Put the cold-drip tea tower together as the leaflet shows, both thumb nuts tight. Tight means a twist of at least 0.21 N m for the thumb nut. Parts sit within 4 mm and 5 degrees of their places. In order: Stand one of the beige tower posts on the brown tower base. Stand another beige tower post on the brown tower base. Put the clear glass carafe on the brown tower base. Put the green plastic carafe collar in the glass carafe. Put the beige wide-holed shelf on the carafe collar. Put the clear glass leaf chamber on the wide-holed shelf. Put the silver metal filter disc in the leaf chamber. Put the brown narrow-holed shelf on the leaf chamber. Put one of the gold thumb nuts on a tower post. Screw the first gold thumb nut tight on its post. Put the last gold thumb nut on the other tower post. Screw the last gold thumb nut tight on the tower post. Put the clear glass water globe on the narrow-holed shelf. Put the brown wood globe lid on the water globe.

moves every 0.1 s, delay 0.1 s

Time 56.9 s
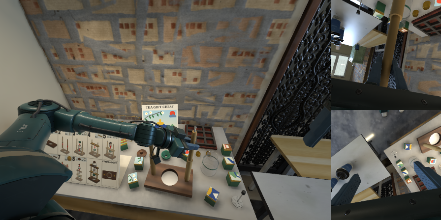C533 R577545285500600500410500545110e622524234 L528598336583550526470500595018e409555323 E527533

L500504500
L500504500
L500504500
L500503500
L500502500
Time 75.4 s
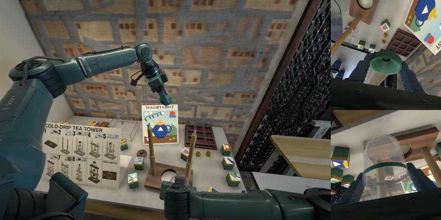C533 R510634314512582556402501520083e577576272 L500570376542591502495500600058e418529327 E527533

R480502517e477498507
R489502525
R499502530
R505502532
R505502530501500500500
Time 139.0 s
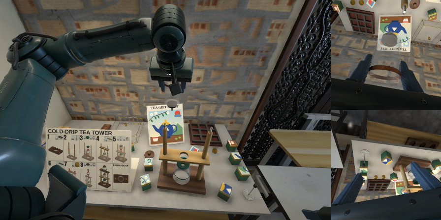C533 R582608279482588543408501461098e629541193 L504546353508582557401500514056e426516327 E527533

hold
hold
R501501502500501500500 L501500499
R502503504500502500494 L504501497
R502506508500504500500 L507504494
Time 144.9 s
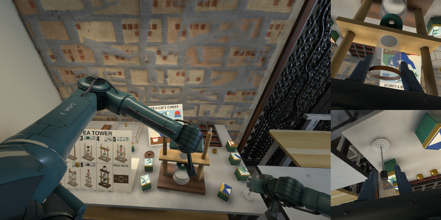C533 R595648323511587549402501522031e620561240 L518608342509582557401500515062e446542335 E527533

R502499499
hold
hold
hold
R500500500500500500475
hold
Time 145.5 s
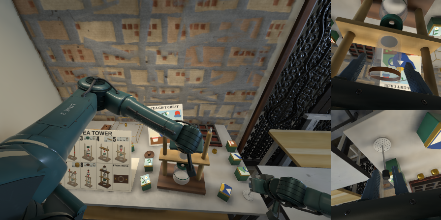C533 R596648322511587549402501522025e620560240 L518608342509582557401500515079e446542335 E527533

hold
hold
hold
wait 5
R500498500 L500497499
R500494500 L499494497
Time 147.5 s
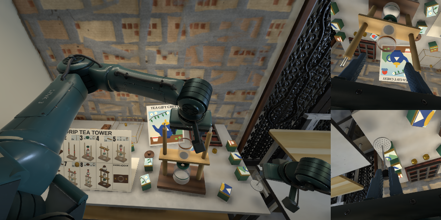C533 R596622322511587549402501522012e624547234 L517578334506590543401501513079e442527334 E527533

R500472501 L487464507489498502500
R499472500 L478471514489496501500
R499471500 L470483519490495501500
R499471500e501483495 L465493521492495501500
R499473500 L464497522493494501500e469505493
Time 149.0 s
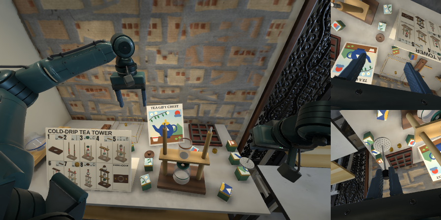C533 R569581321509587549402500518012e619526241 L463568361500600507400501491079e403533319 E527533

R460481498500498500500 L460509514499498500500
R460480498500498500500 L460509513499498500500
R459482498500498500500 L460510513498498500500
R458484500500498501500 L461510513498498501500
R457487502e471485523 L463510514498498501500
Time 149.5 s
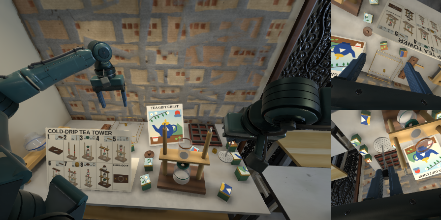C533 R546571319507587549401500514012e609518254 L441573368500600503401501487079e394537312 E527533

R457491504500499500500 L468509513499498500500
R457495506 L472509510499498500500
R459497511 L477508508
R463498517 L481506507500499500500
R477500526 L487503504500499500500
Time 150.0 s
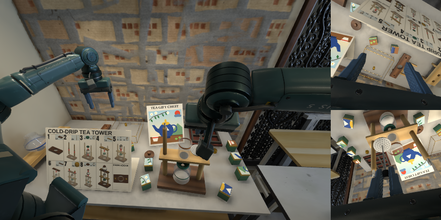C533 R523567323507587549401500513012e590513267 L425578373500600500401500484079e391539308 E527533

R491502533 L492501502
R500503533
R503503527 L500500501
R503505518
R502508511
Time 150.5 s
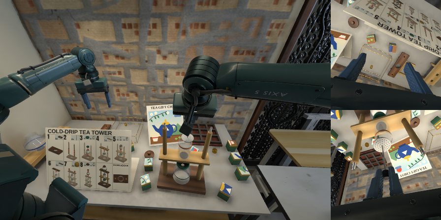C533 R519568339507587549401500513012e580516273 L422578374500600500401500484079e390540308 E527533

R500511506
R499513502
R500511500
R500507500
R500503500
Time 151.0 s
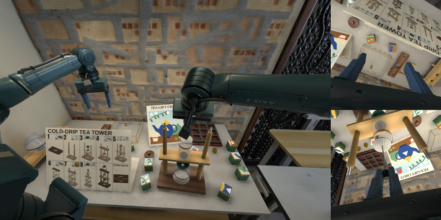C533 R519574341507587549401500513012e579519275 L422578374500600500401500484079e390540308 E527533

hold
hold
R499501500
R498502500
R498503500
R498502500
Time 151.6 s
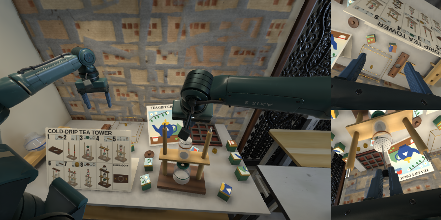C533 R518575341507587549401500513012e579520275 L422578374500600500401500484079e390540308 E527533

R499501500
hold
hold
R500501500
R500502501
R500502500
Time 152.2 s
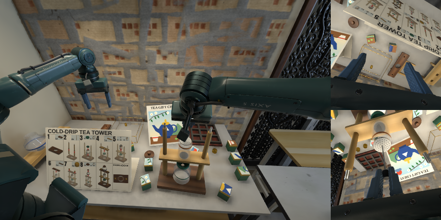C533 R518576341507587549401500513012e579520276 L422578374500600500401500484079e390540308 E527533

R500502500
R500502500
R500503500
R500503500
R500503500
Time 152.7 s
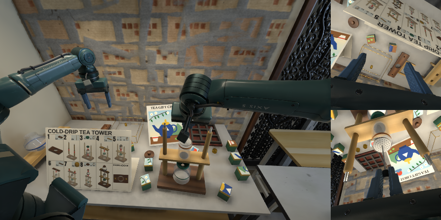C533 R518577341507587549401500513012e579521276 L422578374500600500401500484079e390540308 E527533

R500503500
hold
R499501500
hold
R500500500
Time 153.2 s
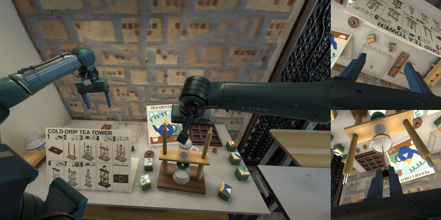C533 R518579341507587549401500513012e579522276 L422578374500600500401500484079e390540308 E527533

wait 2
R500502500
R500506500
R500510500
R500512500
R500512500
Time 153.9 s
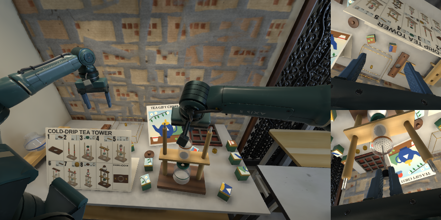C533 R518581341507587549401500513012e579523277 L422578374500600500401500484079e390540308 E527533

R500512500
R500513500
R500513500
R500513500
R500513500
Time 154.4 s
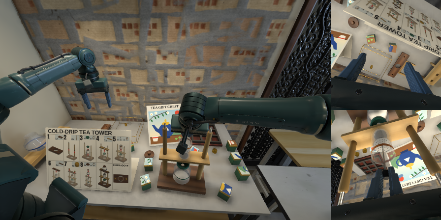C533 R518589341507587549401500513012e578526278 L422578374500600500401500484079e390540308 E527533

R500513500
R500512500
R500509501
R499506500
R500505500
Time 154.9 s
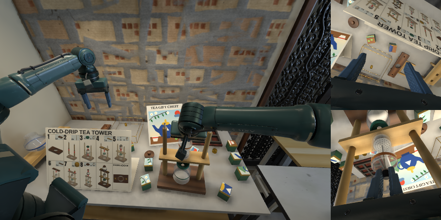C533 R518595342507587549401500513012e578530278 L422578374500600500401500484079e390540308 E527533

R500504500
R500504500
R499504500
R499503500
hold
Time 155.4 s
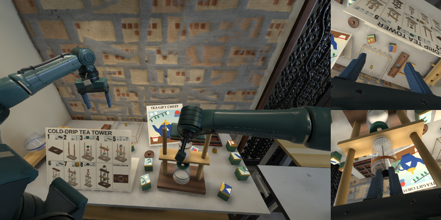C533 R518597342507587549401500513012e578531279 L422578374500600500401500484079e390540308 E527533

hold
R500501500
R500501500500500500514
R500501501500500500506
hold
hold
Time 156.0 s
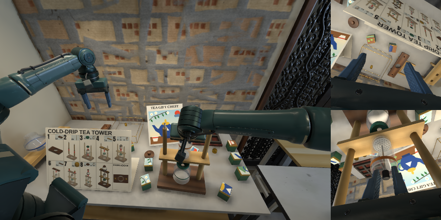C533 R518598342507587549401500513023e577531279 L422578374500600500401500484079e390540308 E527533

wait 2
R500497499
R500494499
R500489500
R500486500
R500484498
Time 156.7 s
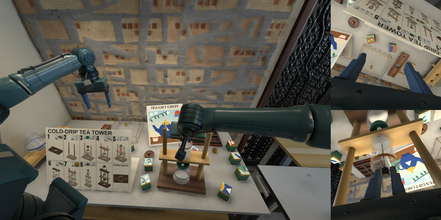C533 R518595341507587550401500513018e578530279 L422578374500600500401500484079e390540308 E527533

R500484495500500500503
R501486491499500500500
R501488486498500501500
R500490478497500501500
R501492469495500501505
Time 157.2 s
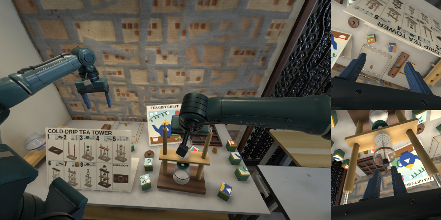C533 R518588338507587549401500513021e580525277 L422578374500600500401500484079e390540308 E527533

R501492463494500501500
R502492459494500500504
R507493458494500501500
R515495460494501501500
R527499468495503501500
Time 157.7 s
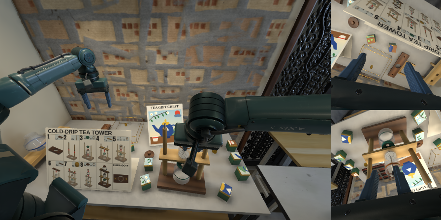C533 R520582317505592540401500513030e588520272 L422578374500600500401500484079e390540308 E527533

R536503477496504501504
R541505481496505501500e533501474 L500500500
R541505482496505501500
R541504482497504501500
R541505482497504500503
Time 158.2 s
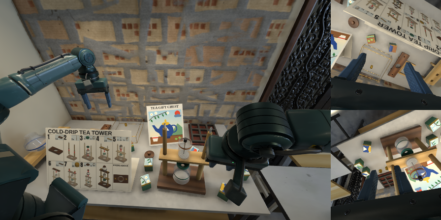C533 R539583304505594533402499520034e605520259 L422579374500600500401500484079e390540308 E527533

R540505483497504500500
R539504483496504501500
R540503482496505501500
R540503482497505500504e519505460
R541504482497504500500e517506458
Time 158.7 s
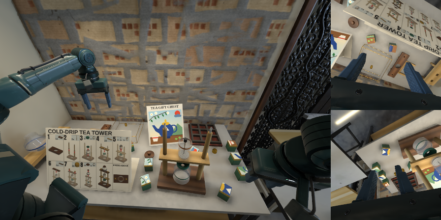C533 R561586294506596526404498528037e620525238 L422579374500600500401500484079e390540308 E527533

R541505482497504501500e515511457
R541506482497505501500e511511459
R541505482497505500504
R541504482497504500500
R541505482497504501500
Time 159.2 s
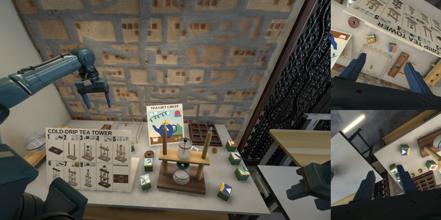C533 R581588285506597521406498535045e628530215 L422579374500600500401500484079e390540308 E527533

R541505481497504501500
R540503482497504500503
R536502484497504500500
R531502486498504500500
R525502490498503500500
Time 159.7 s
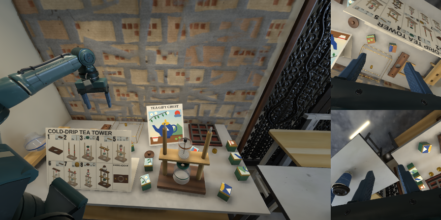C533 R606590274506599515410499543048e629536196 L422579374500600500401500484079e390540308 E527533

R519501492498502500500
R513501495
R508501497500501500500
hold
hold
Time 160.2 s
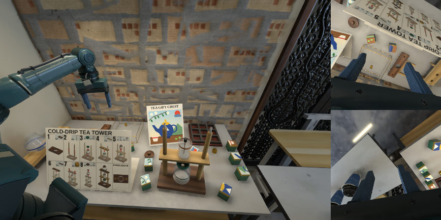C533 R615591270506599513411499546048e628538190 L422579374500600500401500484079e390540308 E527533

hold
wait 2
B499502499
B498506497
B498510495
B497514493
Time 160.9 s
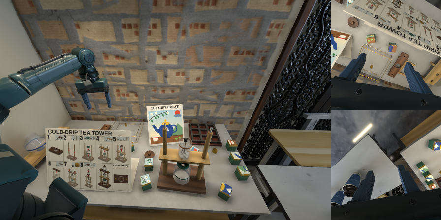C533 R615591270506599513411499546048e627538190 L422578374500600500401500484079e390540308 E527533

B495518491
R500500500 B494521489
B494524487
B493527485
B493530484
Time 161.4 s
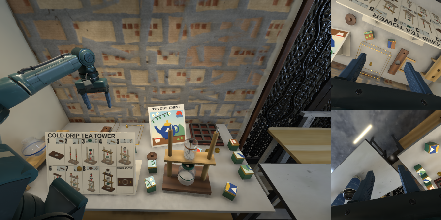C533 R616591271506599513411499546048e628539190 L422578374500600501401500484079e390540308 E527533

B492532483
B492534482
B491536481
B491537481
B491537480
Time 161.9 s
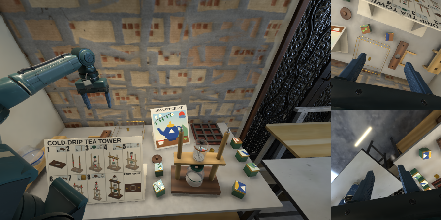C533 R616591270506599513411499546048e628539190 L422578374500600500401500484079e390540308 E527533

B491537480
B490537480
B491537481
B491536481
B492534482
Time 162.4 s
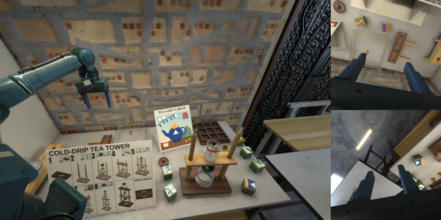C533 R616591270506599513411499546048e628539190 L422578374500600500401500484079e390540308 E527533

B492532483
B492529484
B493527485
B494524487
B495521489
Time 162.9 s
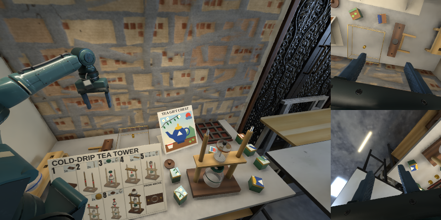C533 R616591270506599513411500546048e626538189 L422579374500600500401500484079e389540309 E527533

B496517491
B496513493
B497509495
B498506497
hold
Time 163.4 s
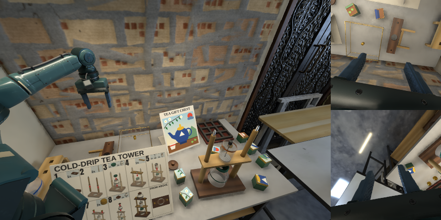C533 R616591270506599513411500546048e628539190 L422579374500600500401500484079e390540308 E527533

hold
hold
hold
hold
L499503500
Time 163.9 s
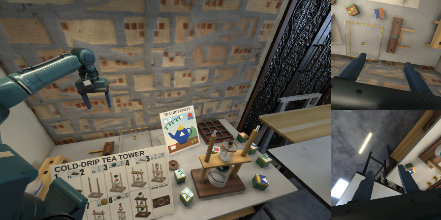C533 R616591270506599513411499546048e628538190 L422578374500600500401500484079e390540308 E527533

L499506500
L497510500
L495515499
L493521499500499500500
L491527499500499500497
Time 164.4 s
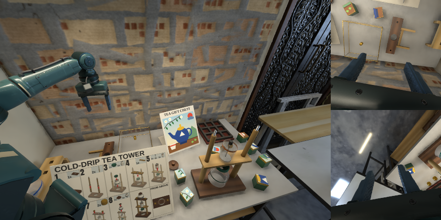C533 R616591270506599513411499546048e628538190 L420583374500600500401500483079e389541307 E527533

L489532499
L487536499500499500500
L486539499
L487540499500499500500
L488540499
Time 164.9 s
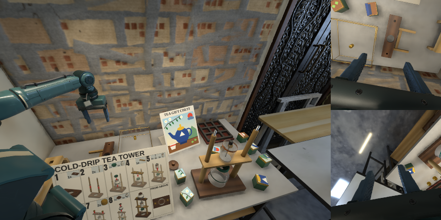C533 R616591270506599513411499546048e628538190 L414601374500600500402500482076e387543304 E527533

L490539499500499500500
L492535499
L494531499
L497528499
L498527499
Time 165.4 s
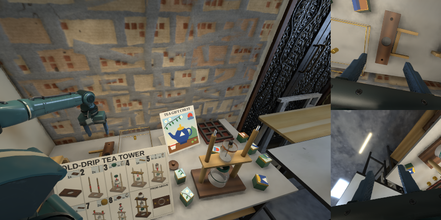C533 R616591270506599513411500546048e628538190 L409622373500600500402500481076e387546304 E527533

L499526500
L499525500
L500525500
L500526500e507504507
L500526500e508504508
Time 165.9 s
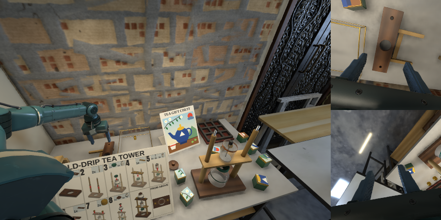C533 R616591270506599513411500546048e628538190 L408636373500600500402500481076e390549307 E527533

L501526501
L500527500
L499526500
L499522500
L500518500
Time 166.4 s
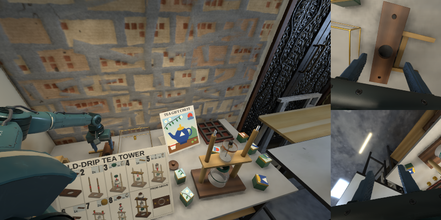C533 R616591270506599513411500546048e628539190 L408651373500600500402500480076e395554312 E527533

L500512500
L501507500
L500503500
L500501500
hold
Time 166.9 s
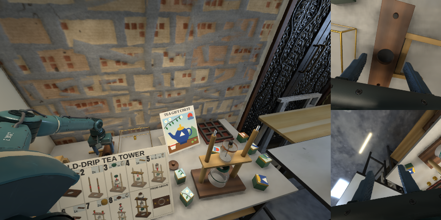C533 R616591270506599513411500546048e628539190 L408657373500600500402500480076e398557314 E527533

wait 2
L500501499
L500503499
L500504499
L500506500
L500508500501500500497
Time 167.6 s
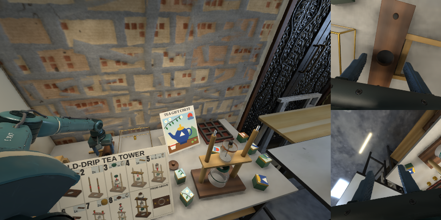C533 R616591270506599513411500546048e628539190 L408659373500600500402500480076e398558314 E527533

L500509499
L500509500500499500500
L500509500
L501508499
L501506500
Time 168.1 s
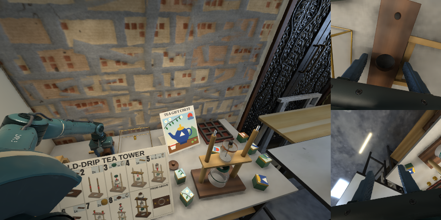C533 R616591270506599513411500546048e628539190 L408664372500600500402500480073e400560315 E527533

L500505500
L500504500
hold
L500501500
hold
hold
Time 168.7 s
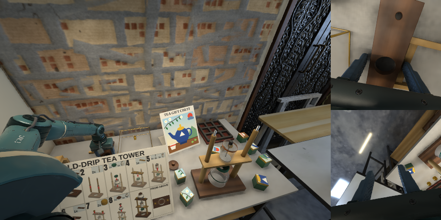C533 R616591270506599513411500546048e628539190 L408666372500600500402500480073e401562315 E527533

hold
L500500500500500500468
hold
hold
hold
hold
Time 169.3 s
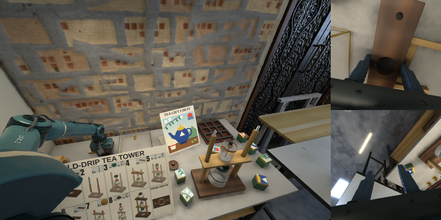C533 R616591270506599513411500546048e628539190 L408666372500600501402500480058e401562315 E527533

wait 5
L500497500
L500494500
L500490500
L499488500
L499487500
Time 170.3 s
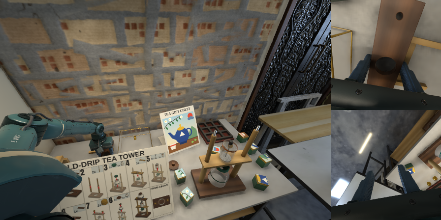C533 R616591270506599513411500546048e628539190 L408663372500600501402500480058e400561315 E527533

L501486499
L501483499500501500500
L501480500
L500474501500501500500e491485494
L501468500
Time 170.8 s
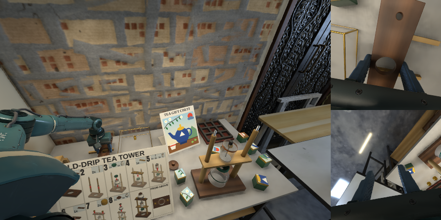C533 R616591270506599513411500546048e628539190 L409655372500600501402500481058e396556312 E527533

L502462500500502500500
L502458500
L502457500499502500500
L503457500499502500500
L504457500500502500500
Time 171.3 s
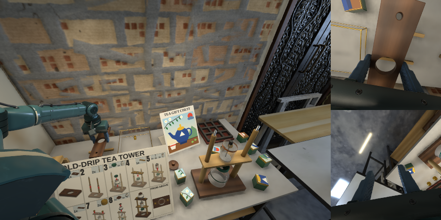C533 R616591270506599513411500546048e628538190 L409634372500600501401500484058e389548306 E527533

L504457500500502500500
L504456500499502499500
L505456499499502500500
L508456498500502500500
L512456498500503500500
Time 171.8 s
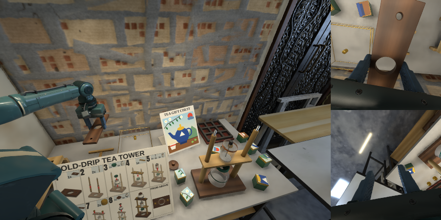C533 R616591270506599513411500546048e628538190 L412607372500600501401500488058e386544302 E527533

L520460497500507500500
L528466495500512500500
L534474493500514500500
L538480492500514500500
L540484492499514500500e512494513
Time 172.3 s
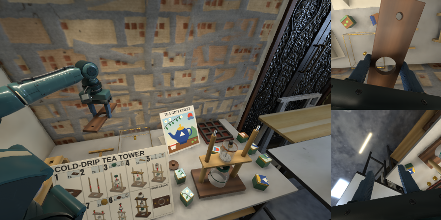C533 R616591270506599513411500546048e628538190 L426588369500600501400500507058e387542304 E527533

L541484493499515500500e514493515
L541484493500515500500e515493516
L541483492500514500500
L541482491500514500500
L541483491500514499500
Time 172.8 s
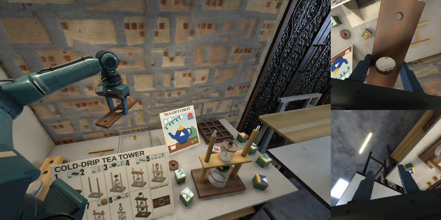C533 R616591270506599513411500546048e628538190 L447580365500600500405500531058e395539313 E527533

L540483491500514499500
L540483492500514500500
L541484492500515500500e526490517
L542485492500514500500e528488516
L542488492500513500500e529490515
